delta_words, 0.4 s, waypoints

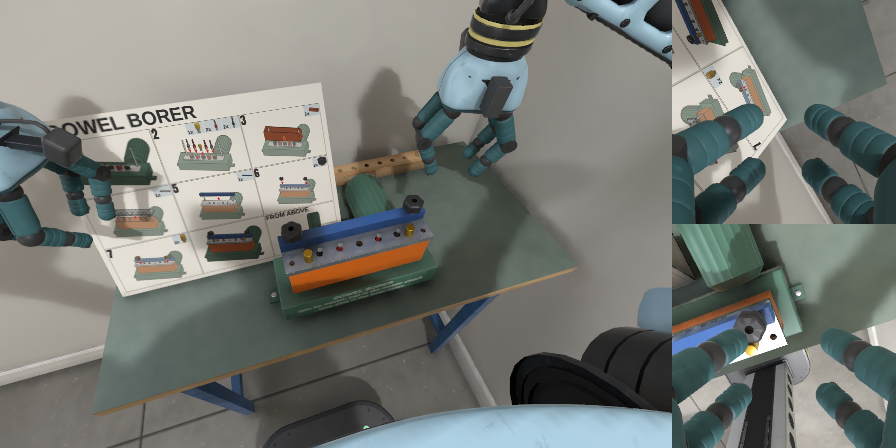R 156 249 308, 0 100 0, 100 0 -6, 40, tips 18 -28 131, 19 28 131, -19 28 131, -19 -28 131. L -293 254 202, 0 100 0, -19 0 -98, 22, tips 19 19 131, 19 -19 131, -19 -19 131, -19 19 131. Base. Head -17 52. Camera 1295, 0 79 61, 100 0 0

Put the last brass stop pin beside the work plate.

done
